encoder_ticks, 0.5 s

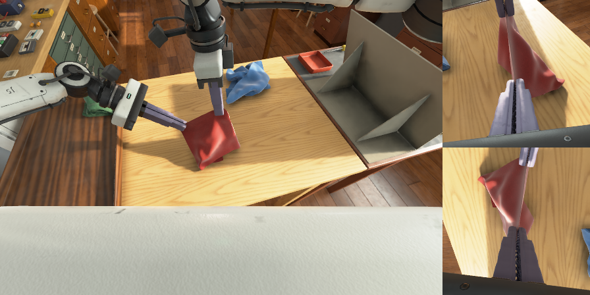R joints 104 4 -100 79 -74 91 -17, 451 7 169, -4 -11 -99, 100 0 -4, 3. L joints 73 59 -90 97 -47 52 -76, 450 121 101, -3 -80 -60, -100 1 3, 2. Torso joints 355. Base. Head 0 60. Camera 137 0 507, 50 0 -87, 0 -100 0
3232,2097,909,2945,1204,3078,1849,3,2882,2720,1020,3152,1515,2643,1189,2,355,0,0,2048,2049,2730

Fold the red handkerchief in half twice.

3191,2155,912,2890,1184,3036,1748,0,2955,2607,995,3044,1442,2700,1282,0,355,0,0,2048,2049,2730
